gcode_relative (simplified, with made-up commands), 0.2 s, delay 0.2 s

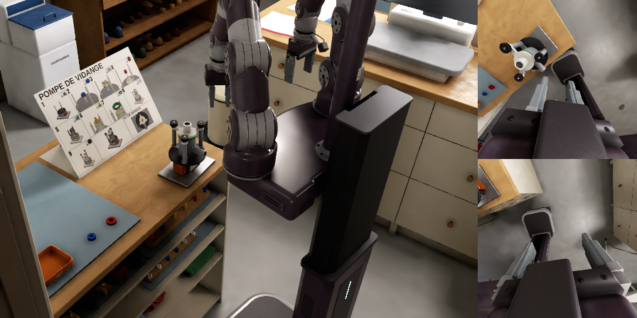R 278 -307 310, 0 0 -100, 0 -100 0, 94. L 380 -45 264, 0 0 -100, -64 -77 0, 38. Base. Camera -576 998 1159, 50 -61 -62, -74 -67 6

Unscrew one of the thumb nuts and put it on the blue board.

T2 G91 G1 X8.0 Y4.5 Z-7.7 A-0.3 B-0.3 C-8.2 S38.0
